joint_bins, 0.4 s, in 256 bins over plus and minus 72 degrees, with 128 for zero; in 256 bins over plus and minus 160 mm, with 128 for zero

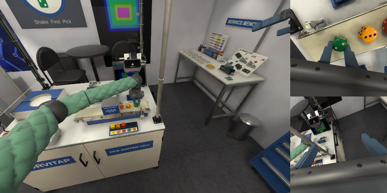R joints 4 74 52 135 -98 90 39, 507 -540 1544, 87 5 -49, -2 -99 -14, 110. L joints 72 14 -83 77 75 -92 -150, 838 -88 989, -6 4 -100, 54 84 0, 29. Torso joints 831. Base. Camera 148 -24 1603, 77 -15 -62, -19 -98 0

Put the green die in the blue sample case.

128 128 128 128 128 128 128 255 130 135 126 146 112 133 147 0 128 128 128 128
